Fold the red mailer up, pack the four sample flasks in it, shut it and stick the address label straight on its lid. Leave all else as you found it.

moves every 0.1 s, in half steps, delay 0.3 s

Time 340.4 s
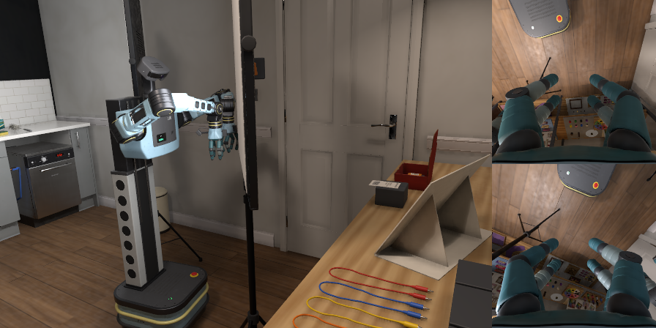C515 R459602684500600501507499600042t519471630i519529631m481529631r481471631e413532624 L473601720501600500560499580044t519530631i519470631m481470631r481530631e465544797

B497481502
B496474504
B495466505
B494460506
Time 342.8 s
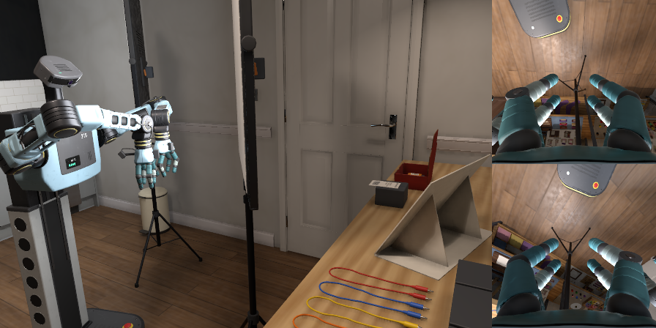C515 R401602579500600501494499600042t519471630i519529631m481529631r481471631e362532513 L409601617501600500549499587044t519530631i519470631m481470631r481530631e390544691

B496477504
B498484503
B499491501
B500495500
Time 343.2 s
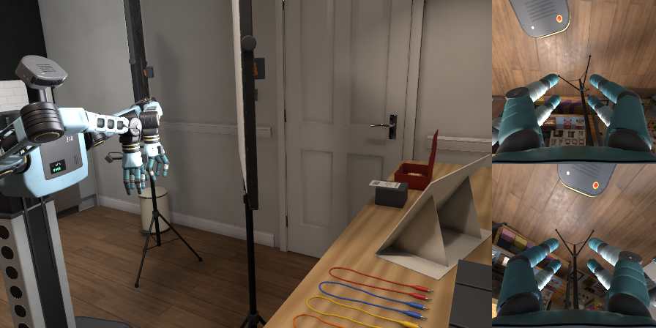C515 R395602568500600501492499600042t519471630i519529631m481529631r481471631e358532503 L404601606501600500548499588044t519530631i519470631m481470631r481530631e385544681

B503494501
B506488503
B509480504
B512472505
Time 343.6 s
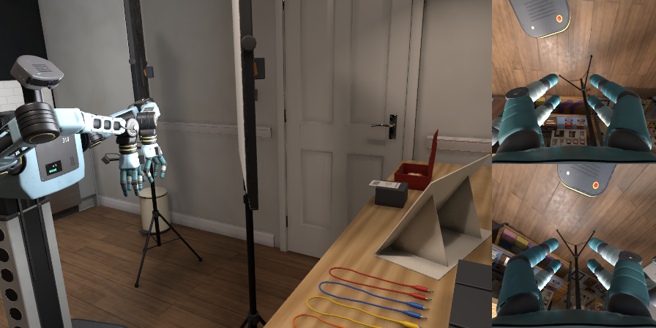C515 R395602565500600501492499600042t519471630i519529631m481529631r481471631e357532498 L403601603501600500547500588044t519530631i519470631m481470631r481530631e382544676

B516465506
B518458507
B521453508
B523449509
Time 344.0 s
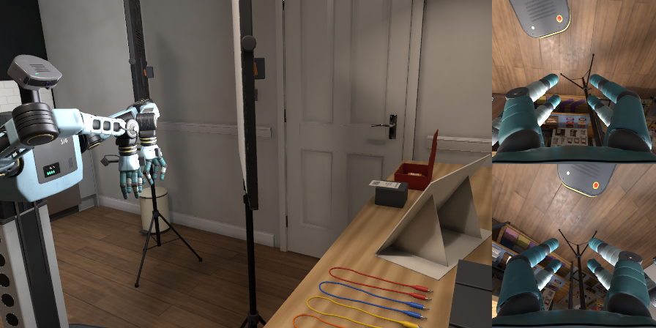C515 R397602556500600501491499600042t519471630i519529631m481529631r481471631e359532490 L404601594501600500546500589044t519530631i519470631m481470631r481530631e383544669

B525444509
B527440510
B528438510
B529436511
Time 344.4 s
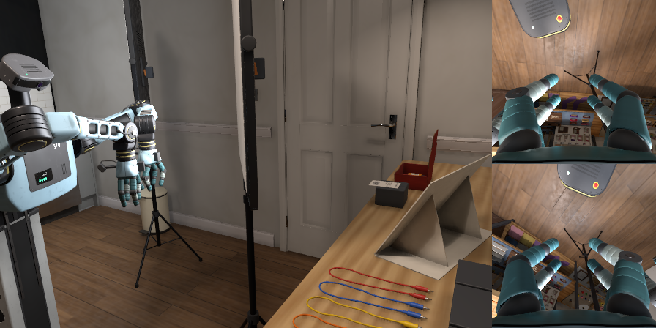C515 R401602536500600501488499599042t519471630i519529631m481529631r481471631e366532471 L408601574501600500544500590044t519530631i519470631m481470631r481530631e385544650

B529435511
B529435511
B529435511
B529437511
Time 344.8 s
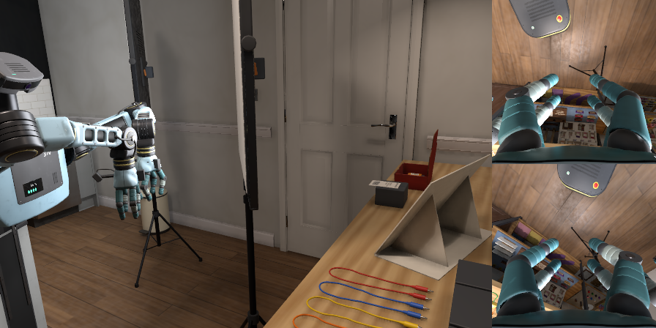C515 R408602510500600501485499599042t519471630i519529631m481529631r481471631e374532444 L414601548501600500541499591044t519530631i519470631m481470631r481530631e388544624

B527439510
B525442510
B524446509
B522452508
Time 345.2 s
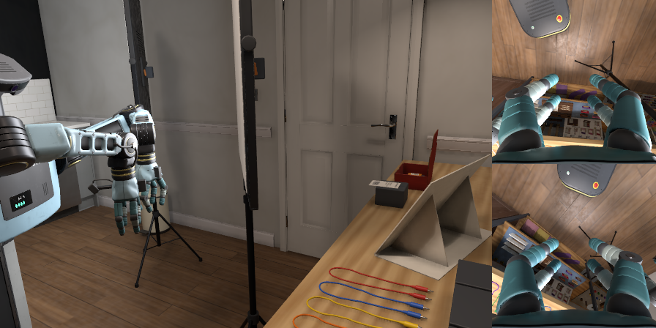C515 R416602484500600501482499598042t519471630i519529631m481529631r481471631e385532417 L421601522501600500538499592044t519530631i519470631m481470631r481530631e392544597

B520457507
B517463507
B514469506
B510476504
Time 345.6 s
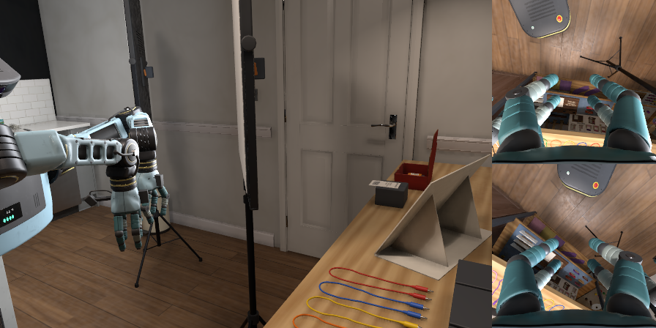C515 R424602460500600501479499598042t519471630i519529631m481529631r481471631e396532390 L427601499501600500536499593044t519530631i519470631m481470631r481530631e397544570

B507483503
B504491502
hold
hold
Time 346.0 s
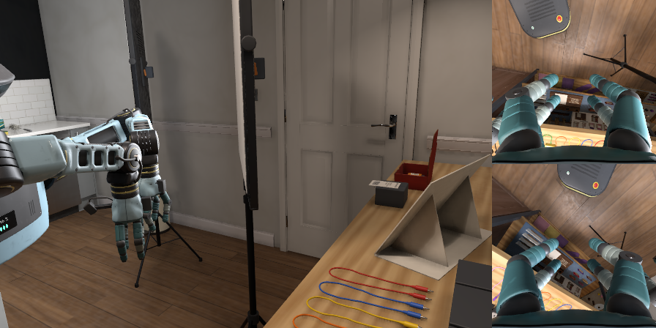C515 R428602451500600501478499597042t519471630i519529631m481529631r481471631e400532381 L430601489501600500534499594044t519530631i519470631m481470631r481530631e399544561

hold
hold
hold
hold
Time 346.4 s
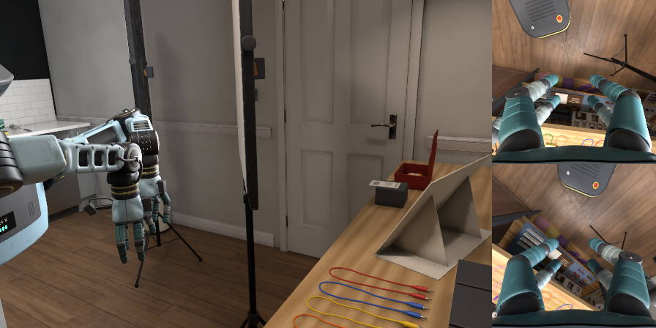C515 R428602450500600501477499597042t519471630i519529631m481529631r481471631e401532379 L430601489501600500534499594044t519530631i519470631m481470631r481530631e400544559

B505498501
B514493504
B524487507
B533482510
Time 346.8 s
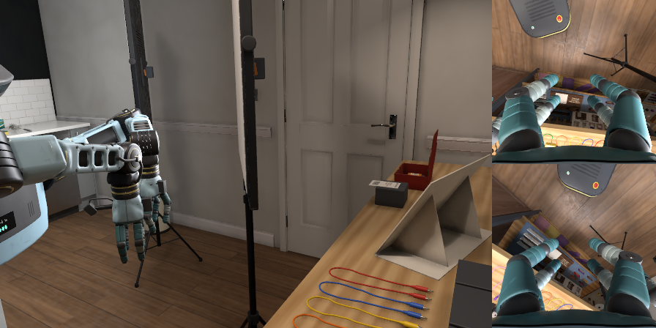C515 R428602450500600501477499597042t519471630i519529631m481529631r481471631e402532378 L431601489501600500534499594044t519530631i519470631m481470631r481530631e400544559

B542478512
B548476514
B551474515
B553473516
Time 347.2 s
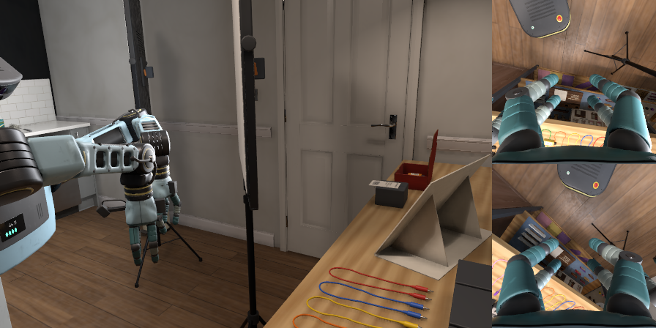C515 R439602445500600501475499597042t519471630i519529631m481529631r481471631e411532374 L440601484501600500532499595044t519530631i519470631m481470631r481530631e407544554

B553473516
B549475515
B544477513
B537481510
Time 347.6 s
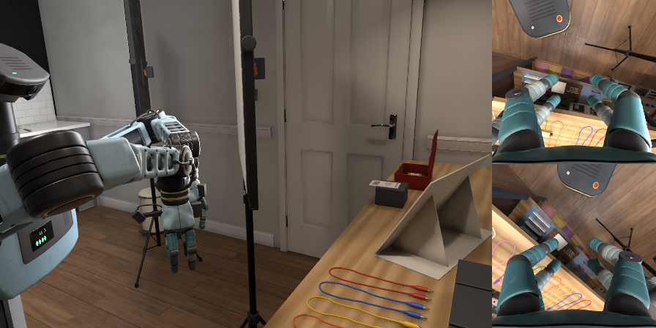C515 R463602436500600501470499595042t519471630i519529631m481529631r481471631e442532363 L463601475501600500527499596044t519530631i519470631m481470631r481530631e427544542

B529485508
B519490506
hold
hold
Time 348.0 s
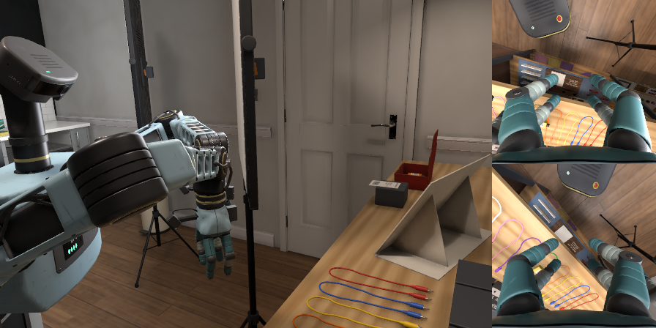C515 R479602431500600501467499594042t519471630i519529631m481529631r481471631e457532357 L477601469501600500524499597044t519530631i519470631m481470631r481530631e437544537

hold
hold
hold
hold
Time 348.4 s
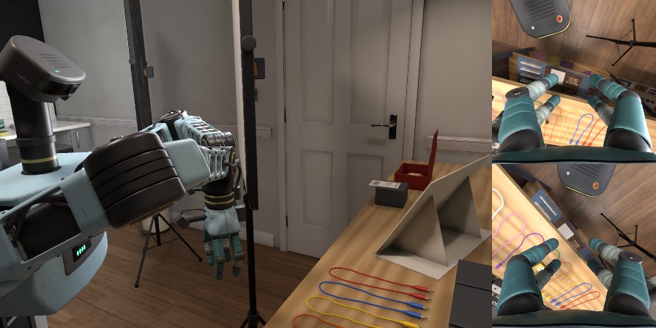C515 R481601430500600501467499594042t519471630i519529631m481529631r481471631e462532356 L479601469502600500523499597044t519530631i519470631m481470631r481530631e441544535

hold
hold
R514500494500494498500t500495500i500506500m500505500r500495500
R536504487502486498500t500492500i500508500m500508500r500492500
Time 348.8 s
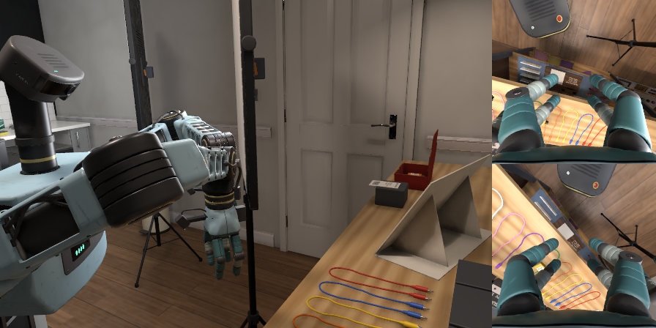C515 R482602430500600501467499594042t519471630i519529631m481529631r481471631e462532356 L480601469501600500523499597044t519530631i519470631m481470631r481530631e441544535

R559510479502478498500
R573514476504472496500
R579520472504468494500e510528490
R583524472504466494500e510530492
